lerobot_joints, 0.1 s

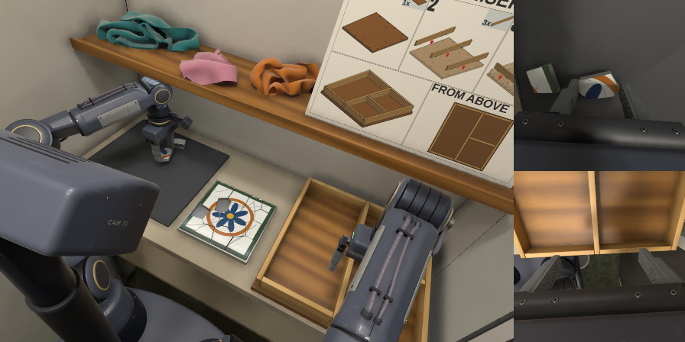R joints 1 -14 -2 86 -21 105 -9, 279 -361 173, 0 0 -100, 0 -100 0, 110. L joints 40 38 74 77 -54 100 -61, 495 275 44, 0 0 -100, -100 -2 0, 57. Torso joints 305. Base. Camera -87 -225 717, 68 21 -70, 41 -91 12
{"right_j1.pos": 1.2, "right_j2.pos": -13.7, "right_j3.pos": -2.2, "right_j4.pos": 86.3, "right_j5.pos": -21.3, "right_j6.pos": 105.1, "right_j7.pos": -9.3, "right_grip.pos": 100, "left_j1.pos": 39.6, "left_j2.pos": 38.0, "left_j3.pos": 73.6, "left_j4.pos": 76.6, "left_j5.pos": -54.1, "left_j6.pos": 100.2, "left_j7.pos": -61.4, "left_grip.pos": 52, "t1.pos": 305.4, "forward.pos": 0.0, "left.pos": 0.0, "turn_left.pos": 0.0}

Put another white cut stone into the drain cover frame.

{"right_j1.pos": 1.2, "right_j2.pos": -13.7, "right_j3.pos": -2.2, "right_j4.pos": 86.3, "right_j5.pos": -21.3, "right_j6.pos": 105.1, "right_j7.pos": -9.3, "right_grip.pos": 100, "left_j1.pos": 37.8, "left_j2.pos": 36.5, "left_j3.pos": 71.6, "left_j4.pos": 77.9, "left_j5.pos": -52.0, "left_j6.pos": 99.0, "left_j7.pos": -50.4, "left_grip.pos": 48, "t1.pos": 305.3, "forward.pos": 0.0, "left.pos": 0.0, "turn_left.pos": 0.0}
